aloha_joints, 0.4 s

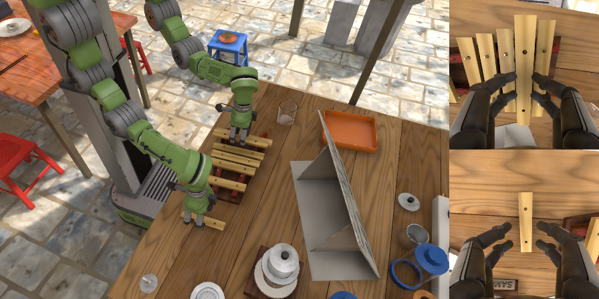R joints 24 -7 48 66 129 137 13, 465 -367 56, 0 0 -100, -2 100 0, 40, tips 18 -28 147, 18 28 147, -18 28 147, -18 -28 147. L joints -32 10 39 60 126 140 70, 489 -53 86, -1 0 -100, -4 100 0, 23, tips 19 19 146, 18 -20 146, -18 -19 146, -18 20 146. Torso joints 739. Base. Camera 673 -723 895, -21 58 -79, 94 34 0
[-0.550, 0.168, 0.676, 1.053, 2.201, 2.443, 1.222, 0.18, 0.019, 0.019, 0.146, 0.018, -0.020, 0.146, -0.018, -0.019, 0.146, -0.018, 0.020, 0.146, 0.416, -0.124, 0.836, 1.154, 2.246, 2.383, 0.234, 0.32, 0.018, -0.028, 0.147, 0.018, 0.028, 0.147, -0.018, 0.028, 0.147, -0.018, -0.028, 0.147, 0.739, 0.000, 0.000, 0.000]

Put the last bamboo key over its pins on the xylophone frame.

[-0.546, 0.179, 0.653, 1.052, 2.220, 2.417, 1.238, 0.07, 0.019, 0.009, 0.143, 0.018, -0.005, 0.141, -0.018, -0.004, 0.141, -0.018, 0.006, 0.141, 0.411, -0.124, 0.815, 1.163, 2.261, 2.361, 0.255, 0.32, 0.018, -0.028, 0.147, 0.018, 0.029, 0.147, -0.018, 0.028, 0.147, -0.018, -0.028, 0.147, 0.739, 0.000, 0.000, 0.000]
